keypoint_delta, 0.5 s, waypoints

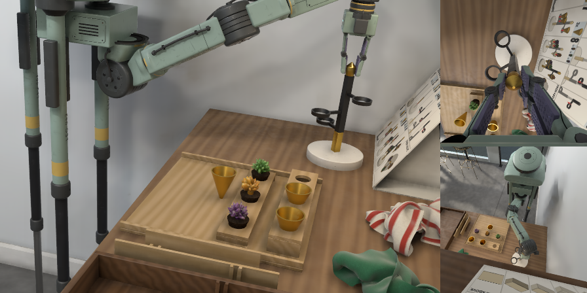R 386 347 1452, 0 100 0, 99 0 -13, 25. Base. Camera 619, 3 39 92, 100 -9 0

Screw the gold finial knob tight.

R499497500518500506484500496 B500500500
